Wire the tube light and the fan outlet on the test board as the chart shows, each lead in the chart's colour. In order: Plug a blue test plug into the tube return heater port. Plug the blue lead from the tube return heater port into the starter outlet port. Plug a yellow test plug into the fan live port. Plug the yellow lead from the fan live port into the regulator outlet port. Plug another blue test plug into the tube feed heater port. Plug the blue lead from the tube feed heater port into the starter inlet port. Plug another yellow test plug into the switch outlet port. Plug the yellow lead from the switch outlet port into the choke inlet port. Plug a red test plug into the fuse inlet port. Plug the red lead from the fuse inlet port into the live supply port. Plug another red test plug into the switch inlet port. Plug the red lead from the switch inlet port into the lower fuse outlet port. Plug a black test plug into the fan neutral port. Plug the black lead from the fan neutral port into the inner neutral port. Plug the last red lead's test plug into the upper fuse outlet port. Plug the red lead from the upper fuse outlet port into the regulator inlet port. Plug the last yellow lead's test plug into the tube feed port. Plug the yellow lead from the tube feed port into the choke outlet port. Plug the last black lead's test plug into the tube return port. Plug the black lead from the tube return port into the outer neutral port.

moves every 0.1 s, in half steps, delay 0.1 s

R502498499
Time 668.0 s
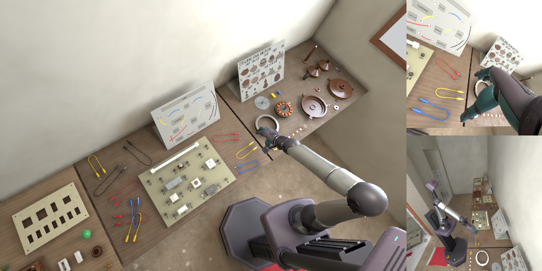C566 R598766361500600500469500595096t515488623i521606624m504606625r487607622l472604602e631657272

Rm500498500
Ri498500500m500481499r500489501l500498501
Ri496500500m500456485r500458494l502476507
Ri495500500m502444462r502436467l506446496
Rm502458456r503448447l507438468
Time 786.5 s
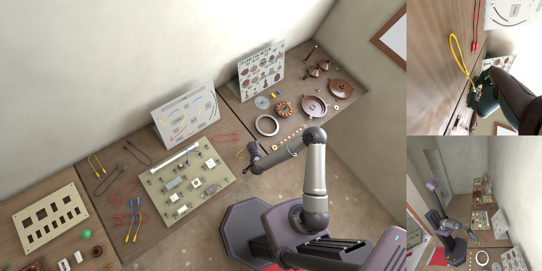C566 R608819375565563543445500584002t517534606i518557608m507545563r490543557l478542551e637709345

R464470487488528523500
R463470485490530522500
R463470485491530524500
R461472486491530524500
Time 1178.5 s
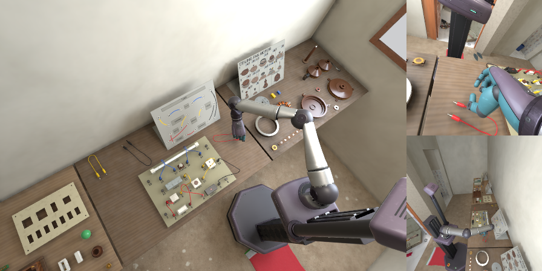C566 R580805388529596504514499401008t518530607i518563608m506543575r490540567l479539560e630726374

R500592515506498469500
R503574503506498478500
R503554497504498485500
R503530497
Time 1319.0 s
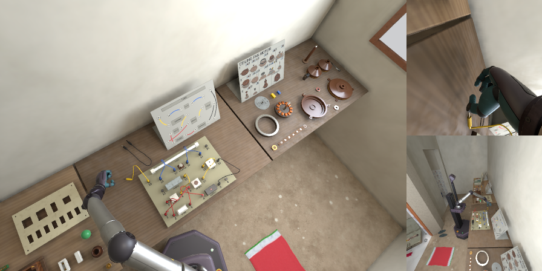C566 R394823320549581532445500583013t517527606i517566608m506544574r490540566l479539560e443728236

R531492502504536494500
R532494504504536494500
R536498502503536492500
R540500502503536492500
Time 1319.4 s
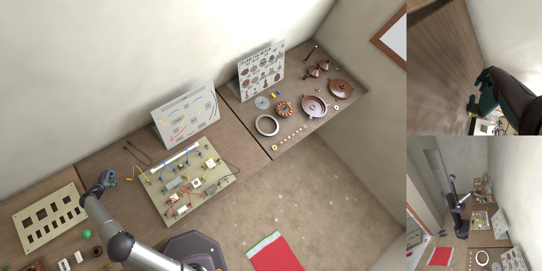C566 R399822320557579523463500593013t517527606i517566608m506544574r490540566l479539560e441732237

R544500501501536493500
R546502500502536495500
R548504499502536495500
R549508498502536495500
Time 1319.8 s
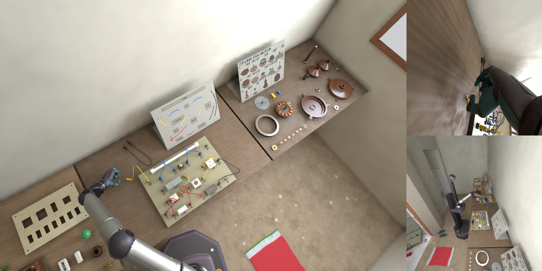C566 R405823320563577513480500598013t517527606i517566608m506544574r490540566l479539560e440735238

R549508498500532496500
R547510497500528496500
R538508497498522496500e497520508
R527506497499516498500
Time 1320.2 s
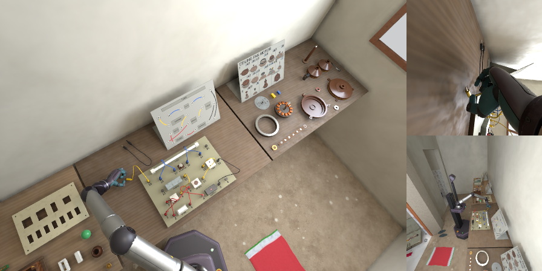C566 R414825319566575500500500600013t517527606i517566608m506544574r490540566l479539560e440739241

R516502497499510498500
hold
hold
hold
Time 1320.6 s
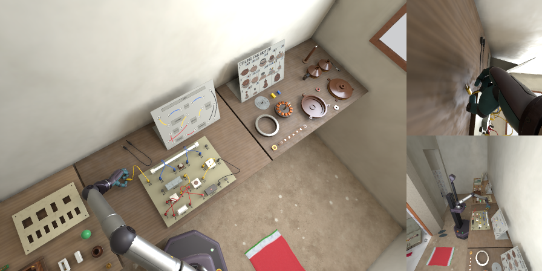C566 R415825319567574497504500600013t517527606i517566608m506544574r490540566l479539560e440740242

R506500498500498500500
R508502494500496500500
R512508493500494500500
R515512494500494500500
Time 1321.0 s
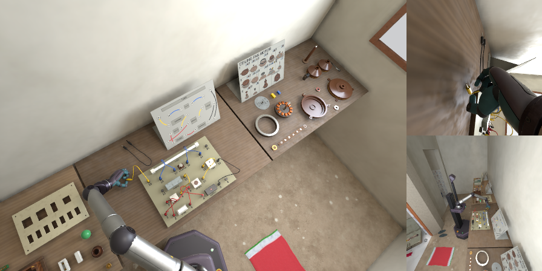C566 R416826319567574498503500600013t517527606i517566608m506544574r490540566l479539560e440739241

R514514496
R512514497
R510510498
R508508499
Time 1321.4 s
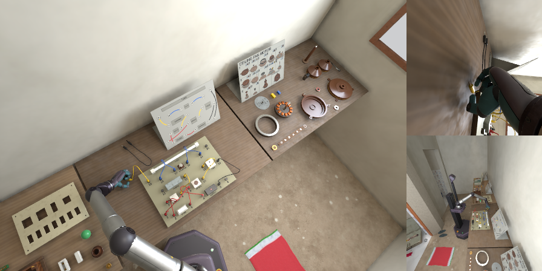C566 R418828318567574499501500600013t517527606i517566608m506544574r490540566l479539560e440739241

hold
hold
hold
hold
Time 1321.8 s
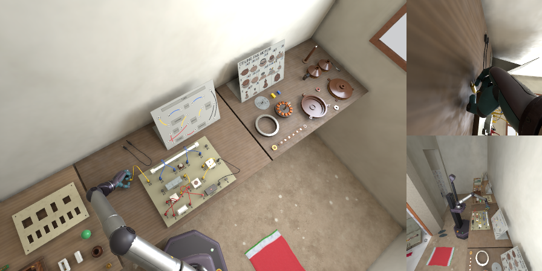C566 R418829318567574499501500600013t517527606i517566608m506544574r490540566l479539560e440739241

hold
R504500498
hold
R504502498
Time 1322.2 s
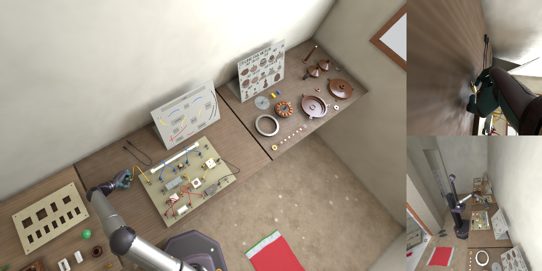C566 R418829318567574499501500600013t517527606i517566608m506544574r490540566l479539560e440739241

R502502499
hold
R502502499
hold
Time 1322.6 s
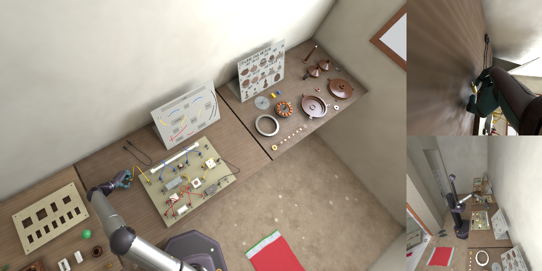C566 R418830318567574499501500600013t517527606i517566608m506544574r490540566l479539560e440739241

hold
Rt501505500i501495500
hold
R501500497i501495500
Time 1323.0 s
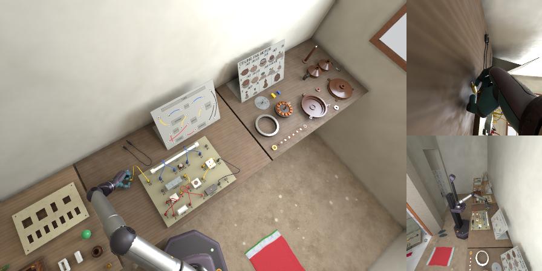C566 R418829319567574499501500600009t518530606i518564608m506544574r490540566l479539560e440739241

Rt500502500i501495500
Ri501495500
Rt500498500i501495500
Rt500496500i500495500
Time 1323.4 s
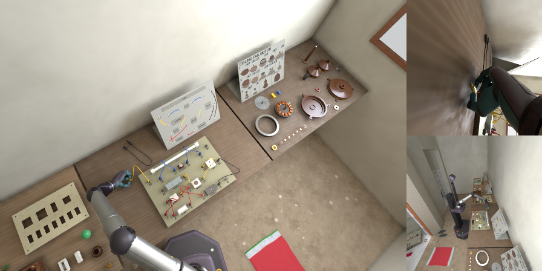C566 R418829319567574499501500600004t518532606i519559608m506544574r490540566l479539560e440739241

Ri500495500
Ri500495500
Ri501495500
Rt500502499i500499499
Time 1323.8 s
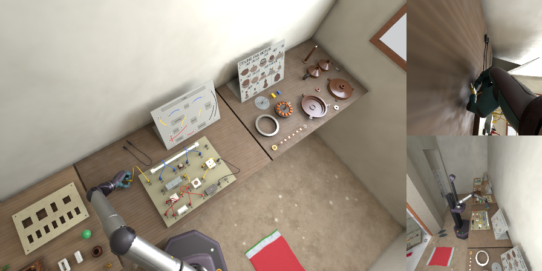C566 R418829318567574499501500600006t518529606i519555608m506544574r490540566l479539560e440739241

Rt500505498i500497498m500500498r500501498l500500498
Ri500497498m500500497r500500497
Rm500500497l501500497
Rm500500497r500500497
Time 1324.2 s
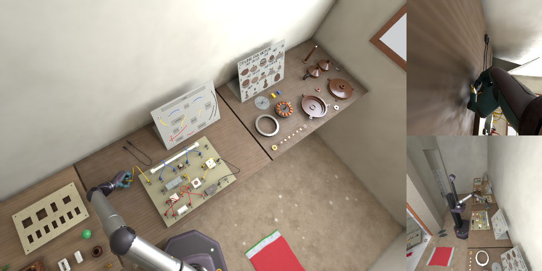C566 R418829318567574499501500600003t517531606i519554608m506544571r490540564l479539558e440739241

Rm500500497r500500497l501501498
Rm500500497l500500498
R500498496m500500497r500500497l500500498
R496496491
